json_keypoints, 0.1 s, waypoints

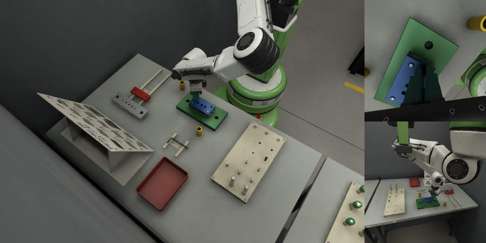R 587 -42 75, 0 0 -100, -77 -64 0, 8. Base. Camera 1148 389 993, -39 -37 -85, -61 79 -6
{"arm": {"points": [587.0, -41.7, 194.7, 598.0, -33.0, 74.7, 576.8, -50.8, 74.7]}, "base": [0.0, 0.0, 0.000]}

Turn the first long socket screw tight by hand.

{"arm": {"points": [586.8, -41.2, 194.7, 601.1, -30.5, 74.7, 572.8, -52.4, 74.8]}}
